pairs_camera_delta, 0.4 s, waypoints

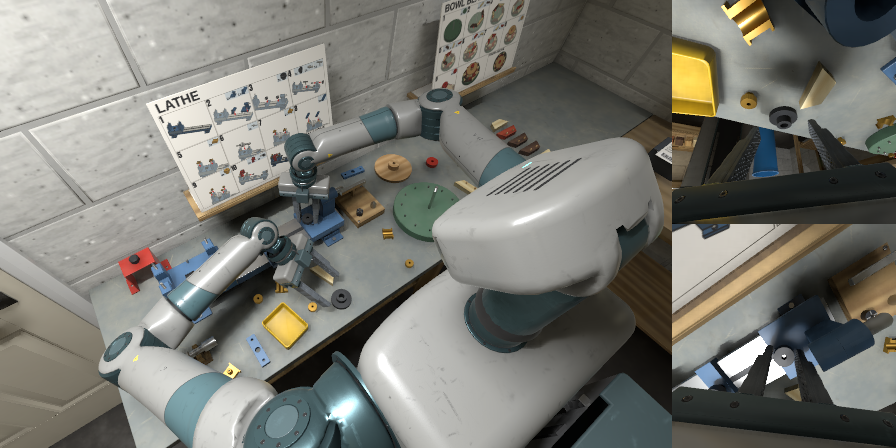R -84 -19 1028, -1 58 82, 100 8 -4, 37. L -19 172 939, 61 58 54, 26 -79 56, 80. Base. Camera 926, 1 -58 -82

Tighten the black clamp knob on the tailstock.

R: position x=+0 y=+1 z=+1 rotation rx=-0.2 ry=+6.9 rz=+9.6 grip=-8 | L: position x=+0 y=+0 z=+0 rotation rx=+0.0 ry=-0.1 rz=+0.0 | base forward=+0 left=+0 turn_left=+0.0
